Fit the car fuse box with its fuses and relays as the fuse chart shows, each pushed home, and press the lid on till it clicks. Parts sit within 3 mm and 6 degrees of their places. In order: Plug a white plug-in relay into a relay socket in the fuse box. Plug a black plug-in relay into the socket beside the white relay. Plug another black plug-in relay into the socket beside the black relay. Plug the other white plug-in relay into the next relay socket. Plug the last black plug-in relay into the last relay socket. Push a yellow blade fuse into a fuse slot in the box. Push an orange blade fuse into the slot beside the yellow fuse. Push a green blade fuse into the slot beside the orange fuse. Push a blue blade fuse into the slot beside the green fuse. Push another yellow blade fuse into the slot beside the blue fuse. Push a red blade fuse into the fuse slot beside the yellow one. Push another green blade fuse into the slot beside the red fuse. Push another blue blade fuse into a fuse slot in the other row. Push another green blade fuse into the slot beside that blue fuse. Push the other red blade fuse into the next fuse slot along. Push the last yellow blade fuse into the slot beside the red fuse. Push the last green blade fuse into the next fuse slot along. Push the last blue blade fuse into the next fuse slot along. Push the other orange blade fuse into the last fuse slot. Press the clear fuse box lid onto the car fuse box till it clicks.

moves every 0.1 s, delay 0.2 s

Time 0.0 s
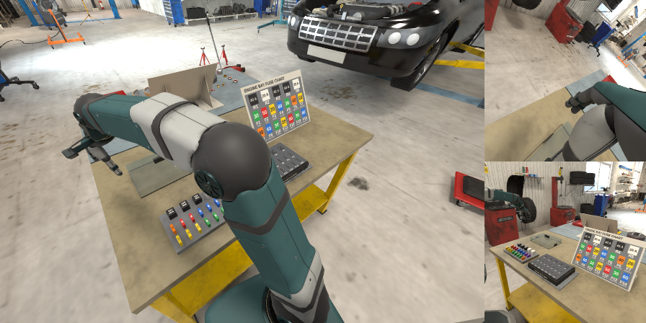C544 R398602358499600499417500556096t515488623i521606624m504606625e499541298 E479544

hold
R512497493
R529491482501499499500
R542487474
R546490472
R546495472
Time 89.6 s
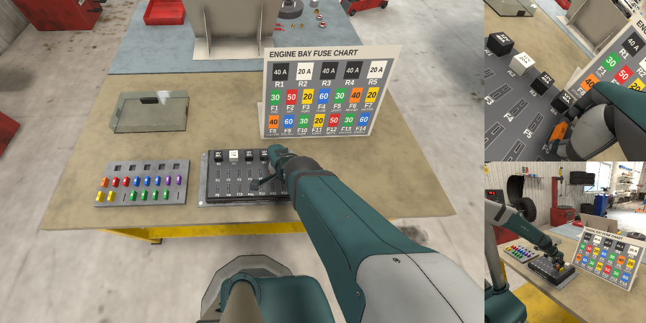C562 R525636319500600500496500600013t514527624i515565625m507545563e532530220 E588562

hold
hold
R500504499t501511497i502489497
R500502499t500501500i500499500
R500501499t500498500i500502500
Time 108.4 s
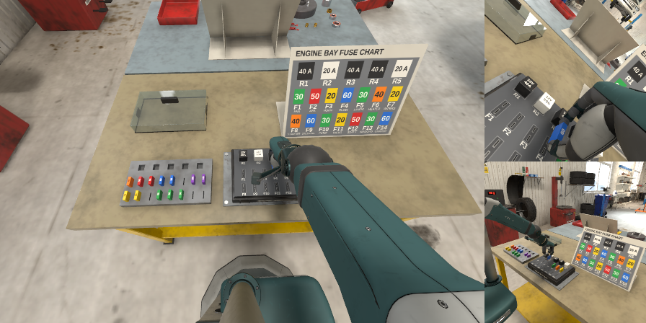C562 R525625318500600500496500600014t515526624i515565626m506545562e532529213 E588562

hold
hold
R501508501
R500515501500501500500t501517496i502484495
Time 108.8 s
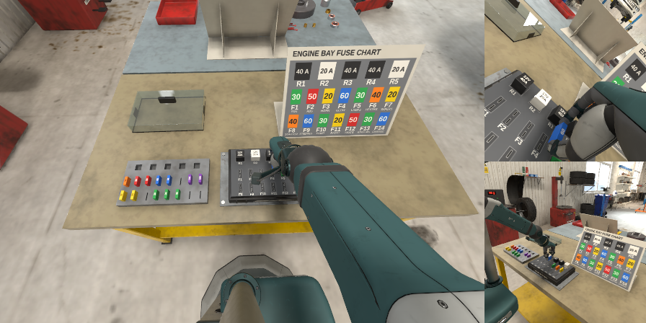C562 R525625318500600500496500600014t515526624i515565626m506545562e533529213 E588562

R501517501t502518495i503483494
R501513500
R500507499
hold
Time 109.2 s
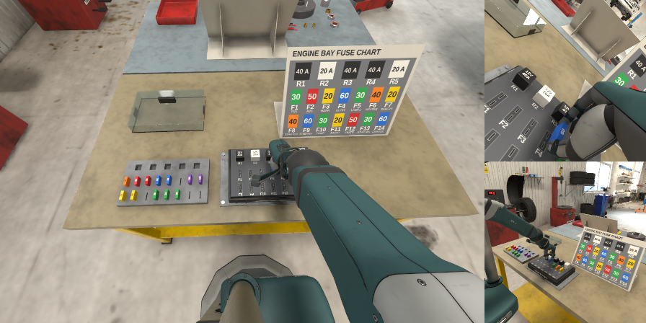C562 R526631319500600500497500600013t515526624i516565625m506545562e533530216 E588562

hold
R500500500500500500500
hold
R500501500
R500502500
R501505499
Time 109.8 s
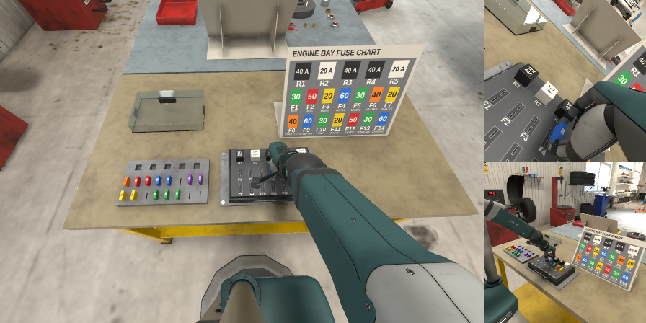C562 R525632319500600500497500600013t515526624i516565625m506545562e533530217 E588562

R501507499
R500505499
hold
hold
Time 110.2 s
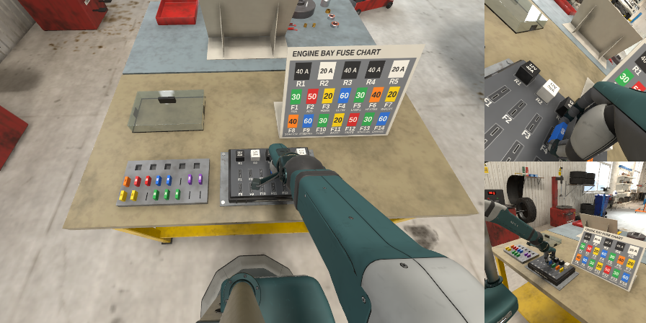C562 R526634319500600500497500600013t515526624i516565625m506545562e533530218 E588562

R500502500
Rt502520494i502481494
R500507500t502521493i503480493
R500511500
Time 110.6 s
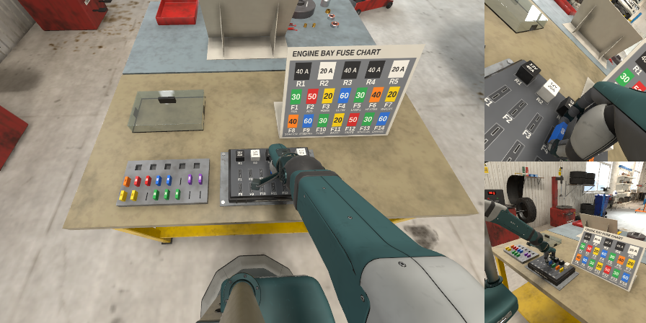C562 R526634319500600500497500600013t515527624i515565625m506545562e533530218 E588562

R500511499t502521494i503479493
R500510499
hold
hold
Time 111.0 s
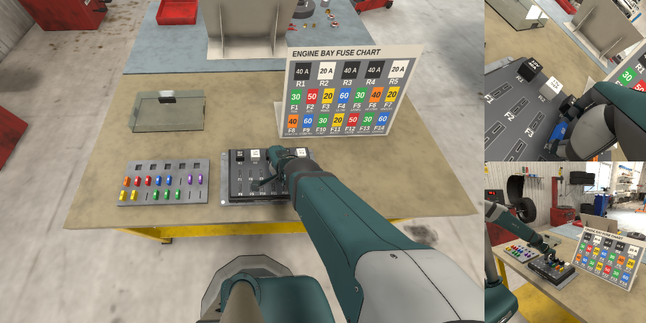C562 R526636319500600501497499600013t515527624i515565625m506545562e533530220 E588562

hold
R500504499t501511497i502489497
R500503499t500501500i500500501
R500501499t500498500i500502500
R500498499t500496500i500504500
R500488499t500496500
R501479498t500498500
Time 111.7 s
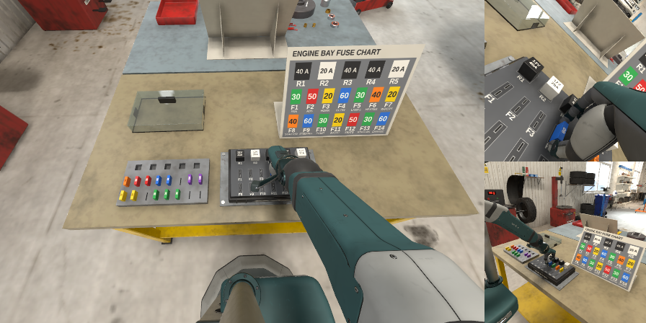C562 R526635318500600500497500600018t515524624i515569626m506545562e533530219 E588562

R501478494i500502500m500499502
R501483487m500499506
R501491471
R501498459m500500506
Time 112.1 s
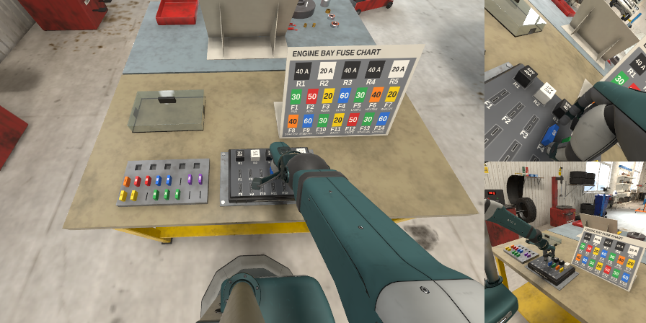C562 R526628316500600500497500600019t515523624i515571626m506544565e533529212 E588562

R501501470m500500506
R500501489m500500505
hold
R500500500m500500502
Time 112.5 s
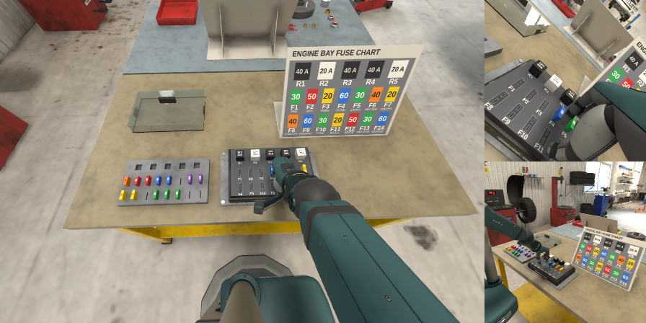C562 R526627304500600500497500600020t515522624i515571626m506543573e533527201 E588562

hold
B495500500
B487500500
B477500500
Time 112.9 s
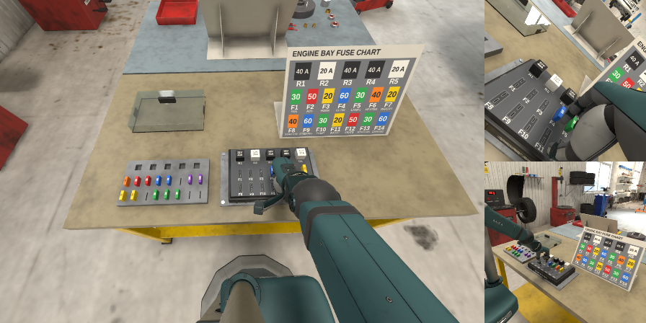C562 R526627304500600500497500600020t515522624i515571626m506543574e533527201 E588562

B468500500
B460500500
B452500500
B445500500
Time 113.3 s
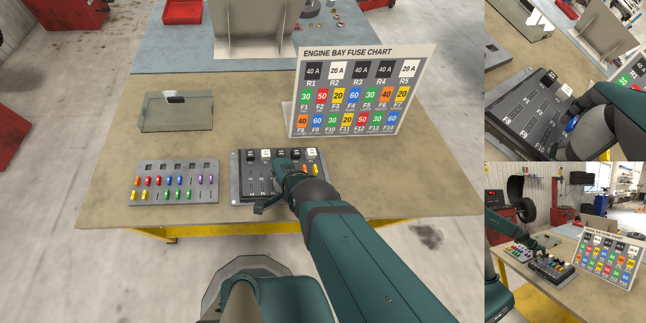C562 R526627304500600500497500600020t515522624i515571626m506543574e535527201 E588562

B440500500
B435500500
B432500500
B429500500
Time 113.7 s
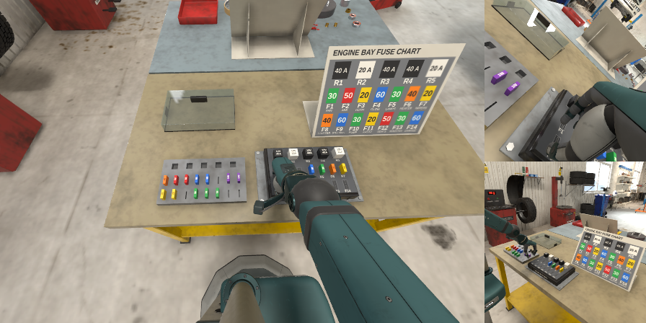C562 R526627304500600500497500600020t515522624i515571626m506543574e533527201 E588562

B429500500
B430500500
B432500500
B435500500
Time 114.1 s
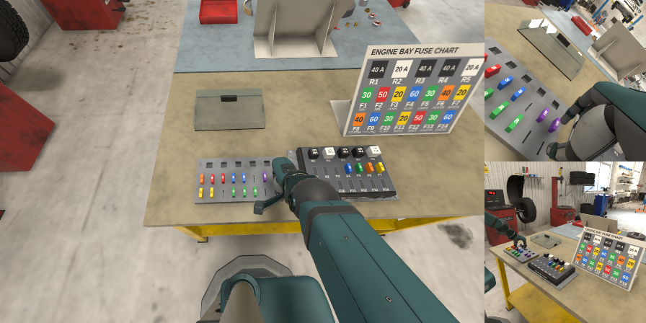C562 R526627304500600500497500600020t515522624i515571626m506543574e533527201 E588562

B440500500
B446500500
B452500500
B460500500
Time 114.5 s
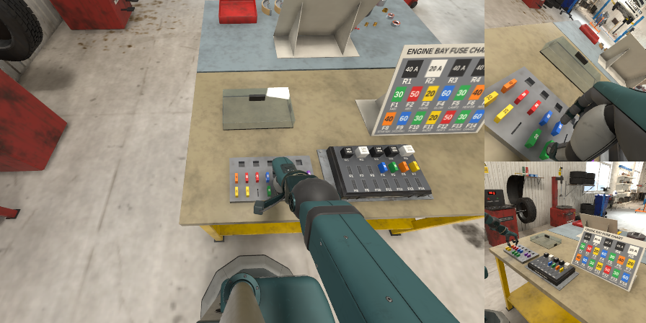C562 R526627304500600500497500600020t515522624i515571626m506543574e536527201 E588562

B468500500
B478500500
B487500500
hold
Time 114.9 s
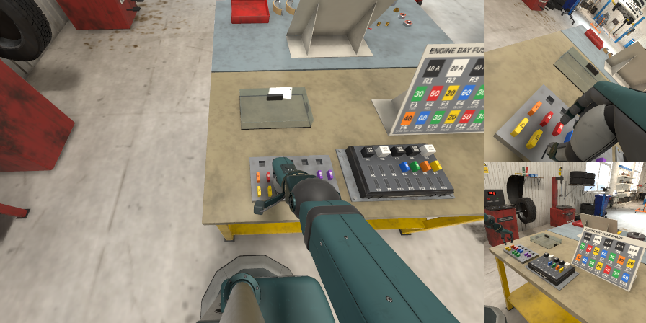C562 R526627304500600500497500600020t515522624i515571626m506543574e534527201 E588562

hold
hold
hold
R501517500
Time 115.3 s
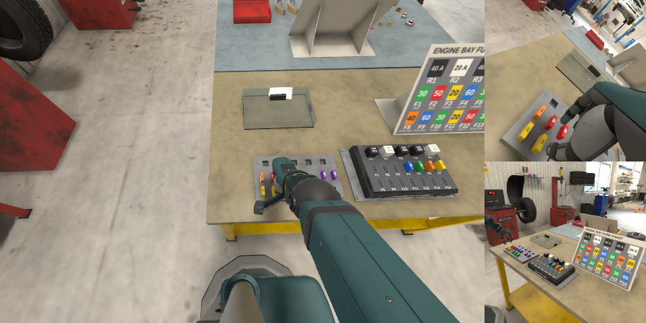C562 R526627304500600500497500600020t515522624i515571626m506543574e533527201 E588562

R503532500
R502534500
R501526500
R500517499
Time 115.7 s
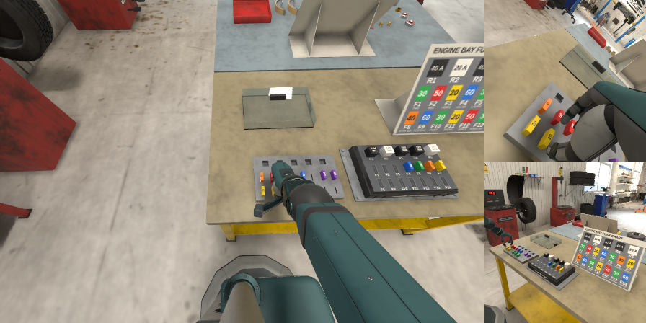C562 R527637304500600500497500600020t515523624i515571626m506543574e533528208 E588562

R500511500
hold
R500502500
hold
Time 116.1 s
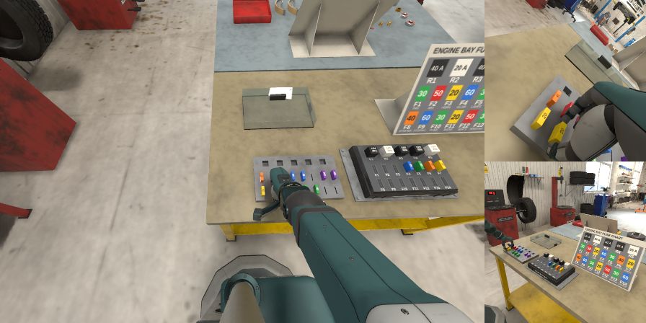C562 R527643304500600500497500600019t515523624i515570626m506543574e533529213 E588562

hold
Rt501505501i500494500
Rt501511500i501488500
Rt501511500i501488500
Rt500501499i500497499
Rt501506498i501493497m500500499
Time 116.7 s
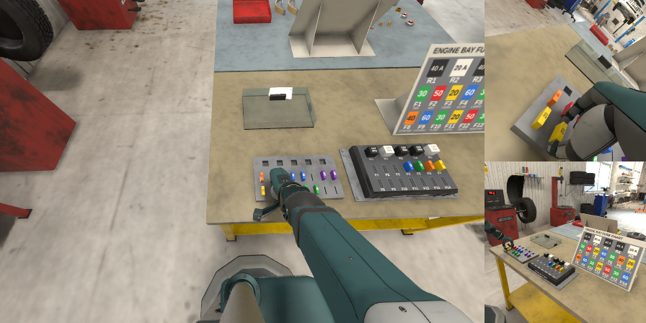C562 R527643305500600500497500600013t515526625i515566627m506543574e533529213 E588562

Rt501510497i502489496m500500497
R500499499t501512497i502488496
R500493499t501511497m500500497
R500485500m500500497
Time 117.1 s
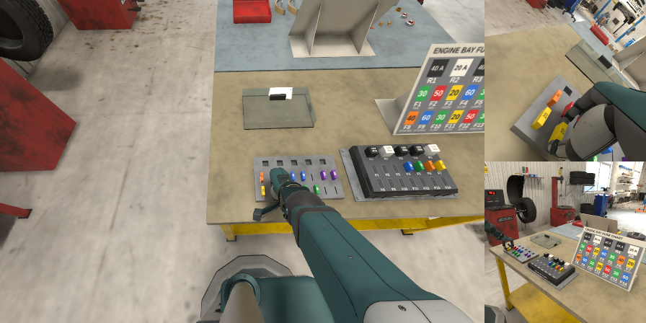C562 R527643304500600500497500600013t515526624i516566626m506543572e533529213 E588562

R500470503i501489497m500500497
R500459508m500500497
R499464517
R498477526m500500497
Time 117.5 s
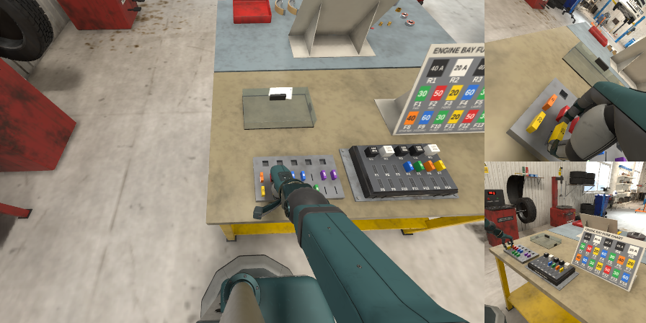C562 R527632306500600500497500600013t515526624i515565625m507543568e533527206 E588562

R498489530
R498495528m500500497
R499498517
hold
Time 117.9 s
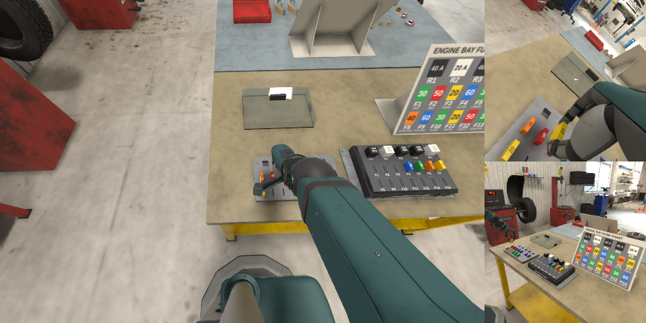C562 R526625317500600500497500600013t515526624i515565625m507544565e533529212 E588562

Rm500501499
hold
hold
B505500500
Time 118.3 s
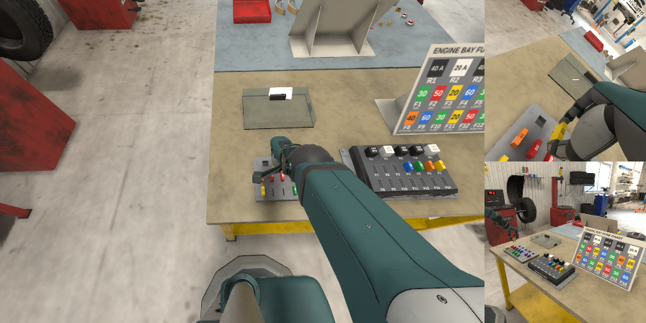C562 R526625319500600500497500600013t515526624i515565625m507544563e533529213 E588562

B514500500
B524500500
B534500500
B543500500
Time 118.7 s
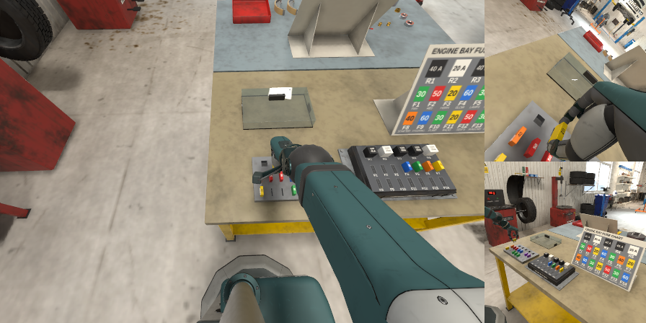C562 R526625319500600500497500600014t515526624i515565625m507544563e533529213 E588562

B551500500
B557500500
B562500500
B566500499
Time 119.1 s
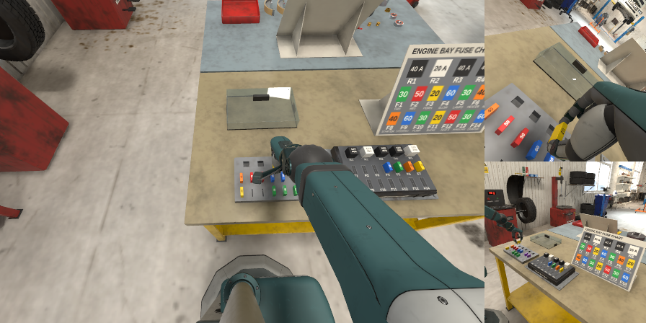C562 R526625319500600500497500600014t515526624i515565625m507544563e533529213 E588562

B570500499
B571500500
B570500500
B567500500
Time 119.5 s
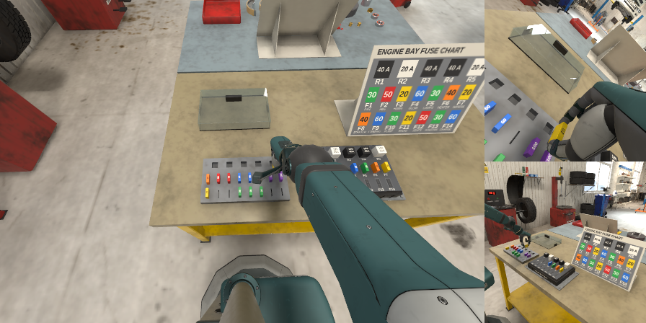C562 R526625319500600500497500600014t515526624i515565625m507544563e533529213 E588562

B564500500
B559500500
B553500500
B545500500
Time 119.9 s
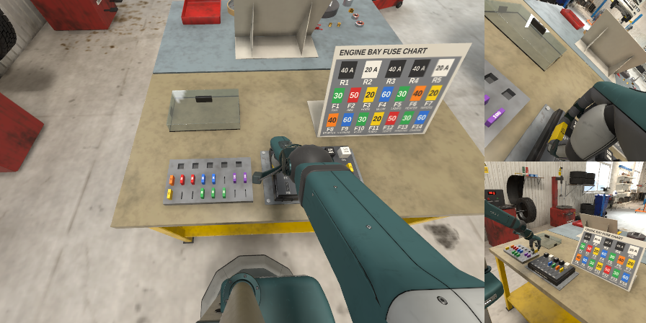C562 R526625319500600500497500600014t515526624i515565625m507544563e536529213 E588562

B536500500
B527500499
B517500500
hold
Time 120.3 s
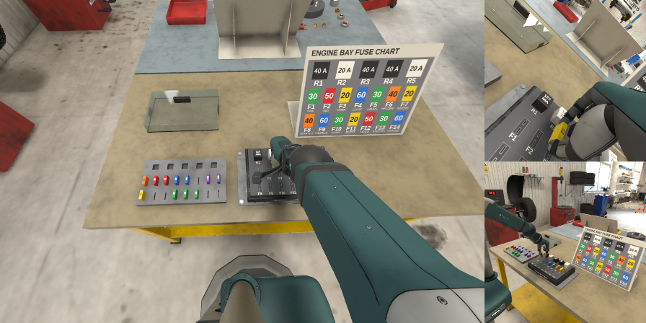C562 R526625319500600500497500600014t515526624i515565625m507544563e532529213 E588562

hold
hold
hold
hold
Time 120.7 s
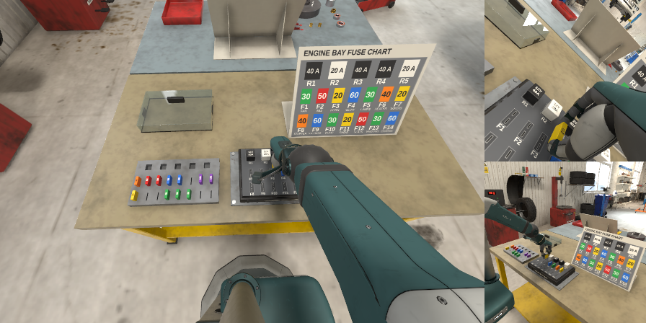C562 R526625319500600500497500600014t515526624i515565625m507544563e533529213 E588562

hold
R500507500t501513497i502488497
R500514499t501516495i503484495
R500516499t501517495m500501499
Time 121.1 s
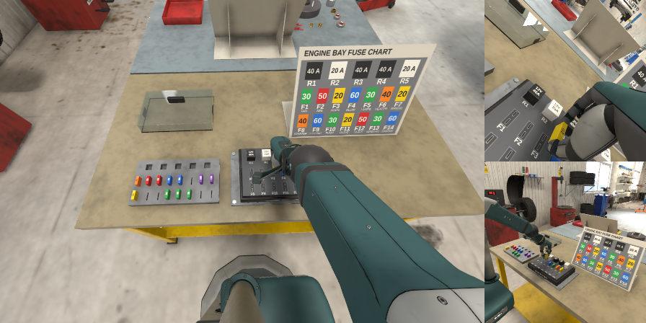C562 R526626319500600500497500600013t515526624i515565625m507544563e533529214 E588562

R500513499i502483495
R500507500
hold
hold
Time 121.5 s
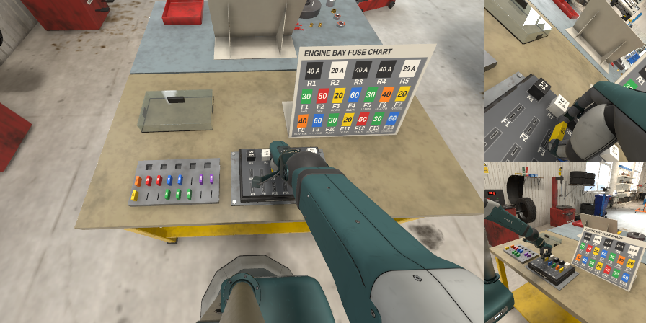C562 R526631319500600500497500600013t515527624i515565625m507545562e533530217 E588562

hold
R501501499
R501502499
R501505500
R501508500
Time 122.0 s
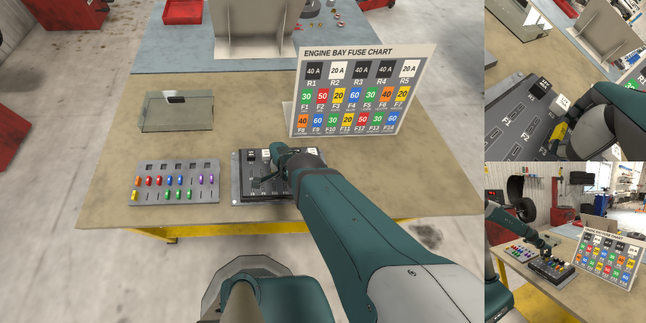C562 R526632318500600500497500600013t515527624i515565625m507545562e533530217 E588562

hold
R500502499
hold
hold
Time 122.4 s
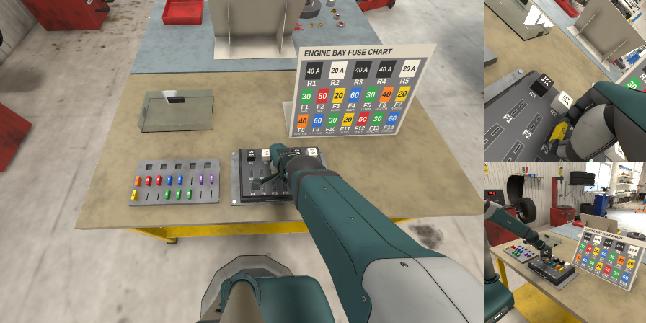C562 R526634319500600500497500600013t515527624i515565625m507545562e533530218 E588562

R500506500t502519495i503480493
R500511500t502520495i503479493
R500511499t502520494
R500510499
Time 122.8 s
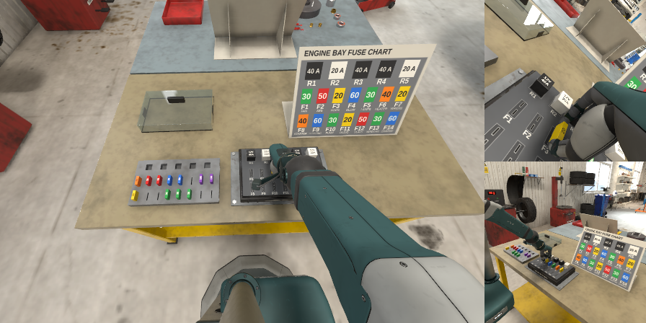C562 R526635319500600500497500600013t515527624i515565625m507545562e533530219 E588562

hold
hold
R500504499t501515496i502484495
R500502499t501505499i501495499
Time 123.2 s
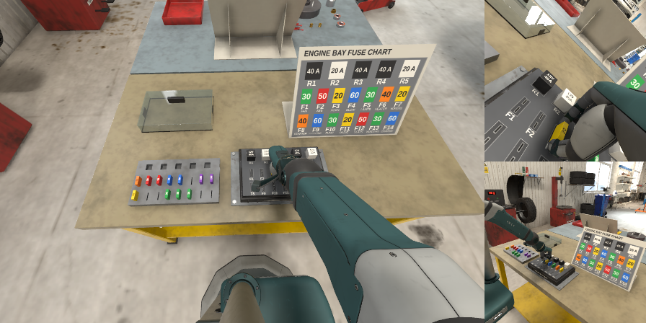C562 R526636319500600500497500600013t515527624i515565625m507545562e533530220 E588562

R500501499t500499500i500501500
R500498499t500497500i500503500
R500488499t500496500i500503500
R500478499
R499477496t500499500
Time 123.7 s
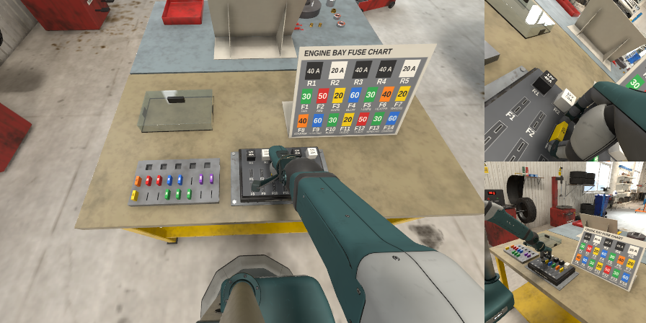C562 R526634318500600500497500600018t515524624i515569625m507545562e533530218 E588562

R498484493i500501500m500499503
R498491495i500501500m500498507
Ri500501500m500498507
Rm500499507
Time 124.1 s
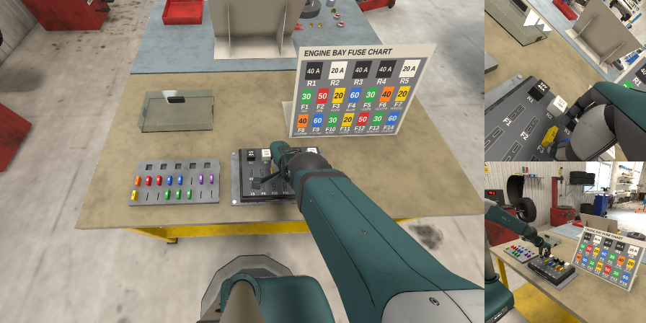C562 R525627317500600500497500600019t515523624i515570625m507544565e533529212 E588562

Rt500499501m500500502
Rm500500502
Rm499500502 B495500500
B485500500
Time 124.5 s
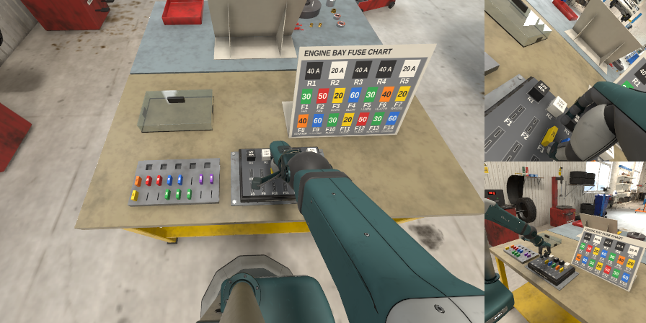C562 R525627317500600500497500600019t515522625i515571625m507543571e533529212 E588562

Rm500500502 B474500500
Rm500501502 B464500500
B455500500
B447500499
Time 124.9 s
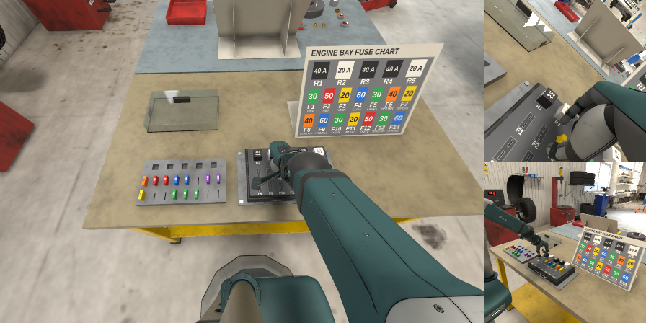C562 R525627317500600500497500600020t515522625i515571625m506543573e532529212 E588562

B440500499
B435500499
B432500500
B431500500
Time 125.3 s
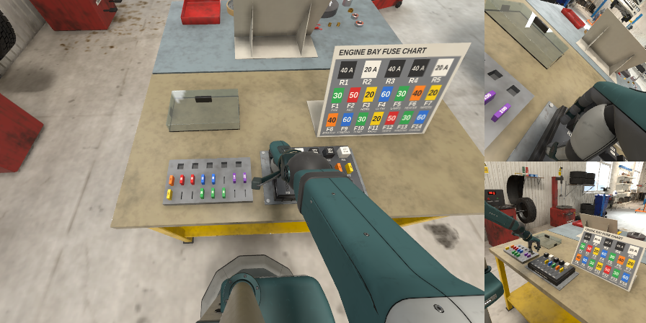C562 R525627317500600500497500600020t515522625i515571625m506544574e533529212 E588562

B432500499
B434500499
B438500499
B443500500
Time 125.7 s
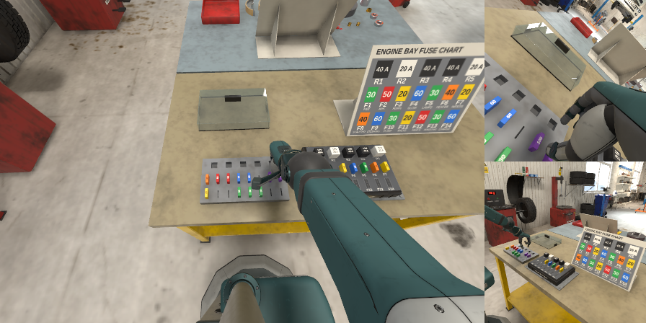C562 R525627317500600500497500600020t515522625i515571625m506544574e536529212 E588562

B451500500
B460500500
B469500500
B479500500
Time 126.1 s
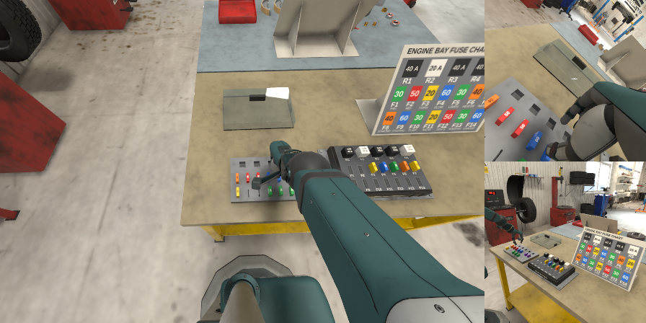C562 R526627317500600500497500600020t515522625i515571625m506544574e535529212 E588562

B490500500
hold
hold
hold
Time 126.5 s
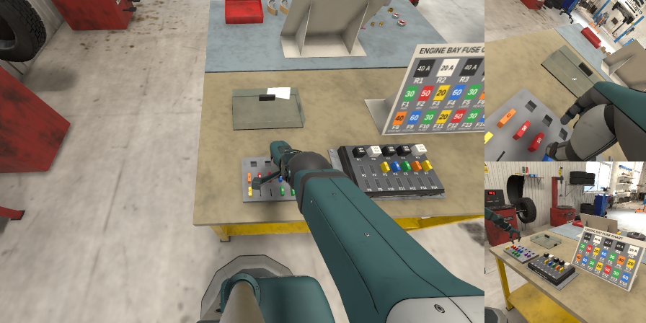C562 R525627317500600500497500600020t515522625i515571625m506544574e533529212 E588562

hold
hold
R498518500500499500500
R496535500
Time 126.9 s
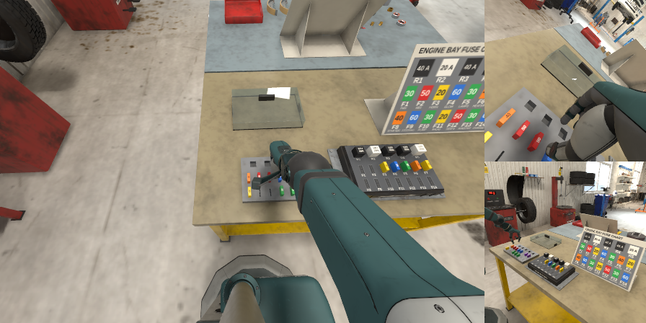C562 R525627317500600500497500600020t515522625i515571625m506544574e533529212 E588562

R496536501
R498526500
R500517499
R500511500
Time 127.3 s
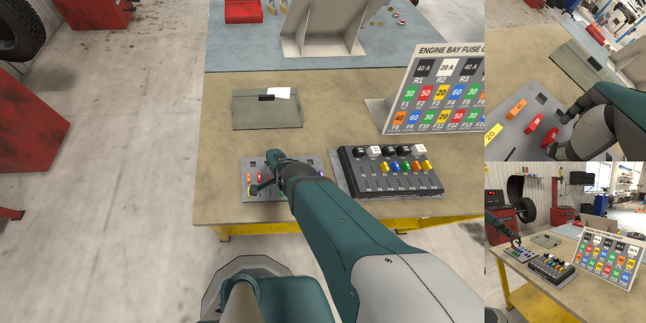C562 R524640317500600500496500600020t515522625i515571625m506544574e532531221 E588562

R500505500
hold
hold
hold
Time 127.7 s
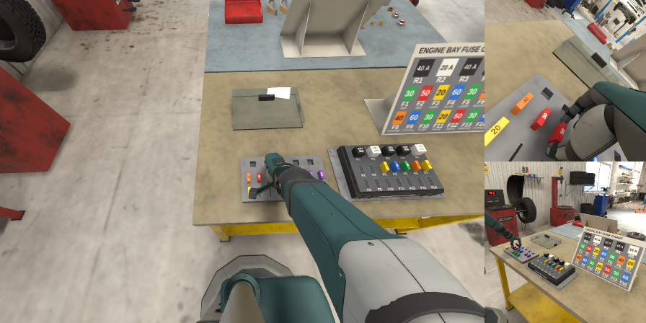C562 R524643317500600500496500600020t515522625i515571625m506544574e532531223 E588562

Rt500508500i500494500
Rt501514500i501488500
Ri501487500
Rt501504498i501498499m500500499
Rt501508496i501494497m500500497
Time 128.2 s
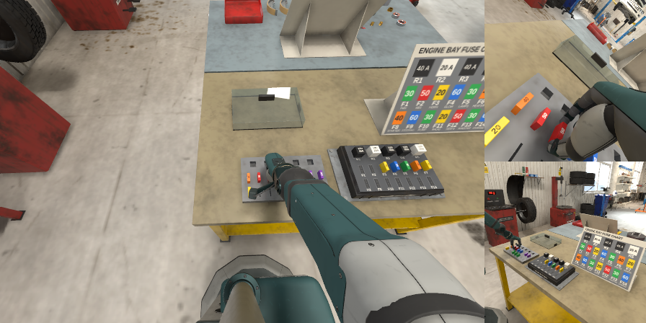C562 R524643317500600500496500600013t515527626i515566627m506544574e532531222 E588562

Rt501512496i501491496
R500499500m500500497
R500494500t501513497i502489497m500500497
R500486500i502489497m500500497
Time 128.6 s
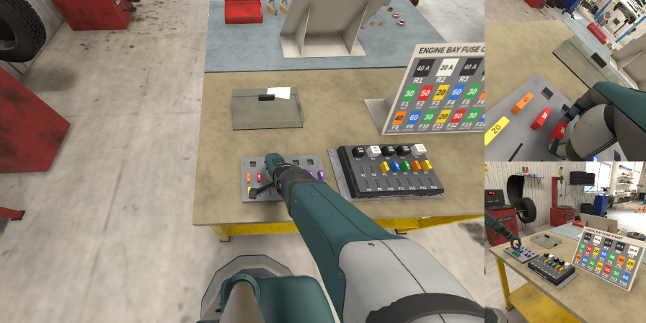C562 R524643317500600500496500600013t515527624i515566625m506544571e532531222 E588562

R501471502m500500497
R501459503
R502462504m500500497
R502474506
